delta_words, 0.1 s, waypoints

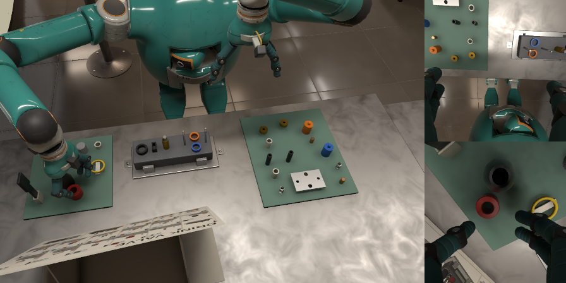R -346 758 397, -1 100 0, 33 1 95, 50, tips 0 -34 145, 12 33 147, -12 33 147. L 79 532 567, 0 100 0, -99 0 -16, 126, tips 0 75 145, 12 -74 147, -12 -74 147. Base. Camera 821, 1 82 57, 100 -1 0

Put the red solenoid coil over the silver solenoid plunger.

R left 11 near 5 cw 13 open 1t500500500i500501500m500500500 L right 0 B500500500
